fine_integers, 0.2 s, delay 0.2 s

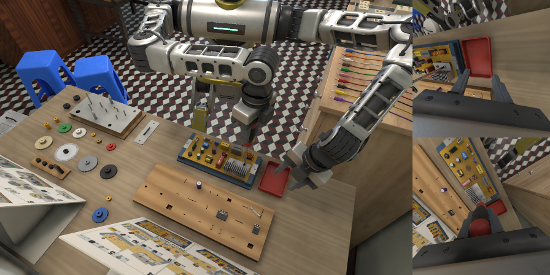R 404 125 173, 0 0 -100, -86 51 0, 29. L 442 246 51, -7 -33 -94, 52 79 -32, 50. Base. Camera 838 124 673, -61 -17 -77, -24 97 -2
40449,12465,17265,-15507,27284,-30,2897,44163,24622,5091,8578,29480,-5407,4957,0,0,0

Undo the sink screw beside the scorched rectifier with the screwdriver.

40435,12450,17165,-17414,26102,-20,38,44188,24632,5065,8578,29483,-5410,4957,9,1,1
